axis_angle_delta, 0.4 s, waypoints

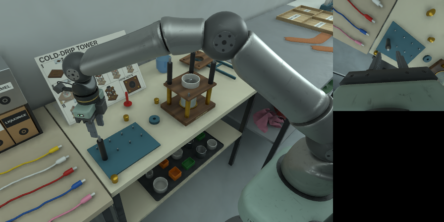R 556 399 169, -1 -1 -100, 64 -77 0, 42. Base. Camera 30 561 690, 57 -49 -66, -65 -76 1

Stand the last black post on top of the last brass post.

position: 0.1 0.1 -7.6; rotation: 0.61 -0.53 0.59 0.7
